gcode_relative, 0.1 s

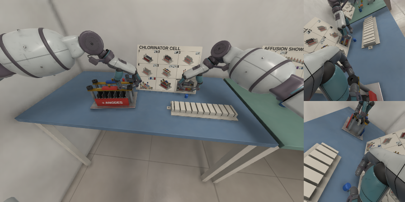R 833 16 56, 1 0 -100, -20 98 0, 19, tips 25 31 133, 25 86 135, 9 54 93. L 646 316 112, 0 0 -100, -65 76 1, 11, tips 25 -35 133, 26 -78 135, 9 -56 79. Camera 256 31 419, 71 28 -65, 37 -93 0

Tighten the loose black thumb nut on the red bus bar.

T1 G91 G1 X0.0 Y0.1 Z0.0
T2 G91 G1 X-0.1 Y0.1 Z0.0 A0.0 B-0.1 C-0.3 S0.0
